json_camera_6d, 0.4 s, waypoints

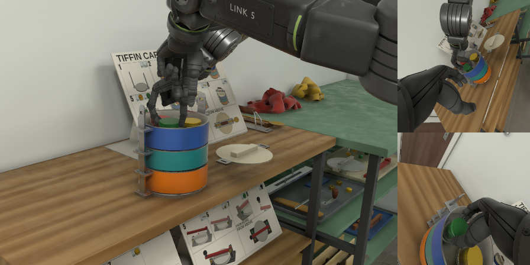R -67 -27 930, -5 95 32, -94 -15 30, 40, tips 12 7 105, 20 59 106, 6 61 106, -9 36 47, -18 35 43. L -21 -62 741, -3 96 29, 29 29 -91, 46, tips 13 -10 105, 20 -69 105, 6 -69 105, -8 -34 56, -18 -33 50. Base. Camera 414, 3 -95 -29
{"right": {"position": [-0.067, -0.027, 0.930], "rotation": [-0.331, 0.287, -0.899, -0.942, -0.151, 0.299], "gripper": 0.040, "thumb": [0.012, 0.007, 0.105], "index": [0.020, 0.059, 0.106], "middle": [0.006, 0.061, 0.106], "ring": [-0.009, 0.036, 0.047], "little": [-0.018, 0.035, 0.043]}, "left": {"position": [-0.021, -0.062, 0.741], "rotation": [0.957, -0.056, 0.285, 0.289, 0.288, -0.913], "gripper": 0.046, "thumb": [0.013, -0.010, 0.105], "index": [0.020, -0.069, 0.105], "middle": [0.006, -0.069, 0.105], "ring": [-0.008, -0.034, 0.056], "little": [-0.018, -0.033, 0.050]}, "base": [0.000, 0.000, 0.000]}

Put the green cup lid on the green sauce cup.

{"right": {"position": [-0.068, -0.025, 0.931], "rotation": [-0.325, 0.289, -0.900, -0.944, -0.148, 0.293], "gripper": 0.024, "thumb": [0.015, 0.040, 0.097], "index": [0.018, 0.041, 0.099], "middle": [0.005, 0.046, 0.100], "ring": [-0.009, 0.036, 0.047], "little": [-0.018, 0.034, 0.043]}, "left": {"position": [-0.021, -0.063, 0.742], "rotation": [0.957, -0.056, 0.286, 0.289, 0.287, -0.913], "gripper": 0.046, "thumb": [0.013, -0.009, 0.105], "index": [0.020, -0.069, 0.105], "middle": [0.006, -0.069, 0.105], "ring": [-0.008, -0.034, 0.056], "little": [-0.017, -0.033, 0.050]}, "base": [0.000, -0.001, 0.001]}
